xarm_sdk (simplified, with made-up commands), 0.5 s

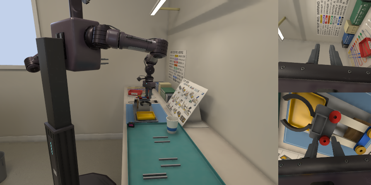R 489 -201 1010, 0 1 -100, 28 96 0, 32. L 446 263 1258, 94 -35 1, 1 0 -100, 24. Base. Camera -413 -919 1349, 72 65 -26, 67 -74 2
right.set_servo_cartesian([488.9, -200.8, 1010.5, 179.8, -0.3, 163.5])
right.set_gripper_position(250)
left.set_servo_cartesian([446.4, 263.3, 1257.9, -89.7, 0.0, -110.3])
left.set_gripper_position(184)
base.move(0.0, 0.0, 0.0)

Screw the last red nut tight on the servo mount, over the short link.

right.set_servo_cartesian([489.4, -201.2, 1010.3, 179.8, -0.3, 199.0])
left.set_servo_cartesian([446.4, 263.2, 1258.1, -89.7, 0.0, -110.3])
base.move(0.1, 0.1, 0.0)
